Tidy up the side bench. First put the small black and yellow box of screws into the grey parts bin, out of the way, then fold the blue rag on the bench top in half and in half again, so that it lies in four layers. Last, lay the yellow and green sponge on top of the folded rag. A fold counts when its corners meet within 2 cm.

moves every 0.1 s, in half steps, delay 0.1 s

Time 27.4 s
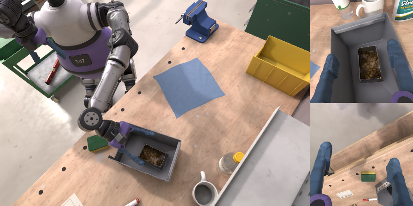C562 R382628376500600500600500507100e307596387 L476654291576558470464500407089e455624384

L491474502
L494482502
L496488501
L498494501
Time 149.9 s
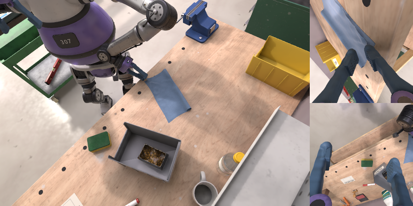C562 R382591376500600500600500507100e306559387 L467684387573561469444579524014e496612406

L481480505511510519500
L483478504514510522500
L488476502515510524500
L493472498515510524505
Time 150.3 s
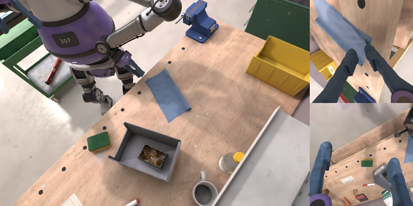C562 R382591376500600500600500507100e306558386 L463679388560575471435566536014e502605414

L496470495515512524500
L501468492515512527506
L508470488515512527500
L514470486515512524504
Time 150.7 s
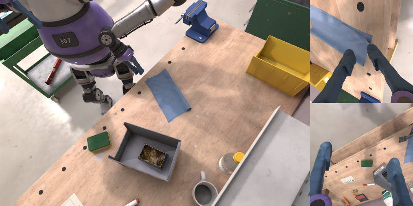C562 R382591376500600500600500507100e306558386 L463672386541588476427548549023e511600430

L520472480514510522500
L525474474514510522500
L528478474512510521500
L529480476510508518505
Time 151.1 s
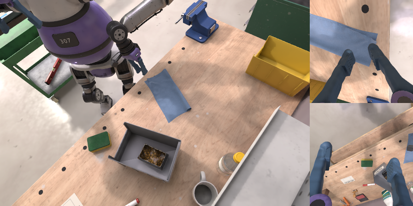C562 R382591376500600500600500507100e306558386 L469666381523596483425529559027e515601443

L528482477510508515500
L522484476507506512500
L516492481505504509500
L509496489502502506500
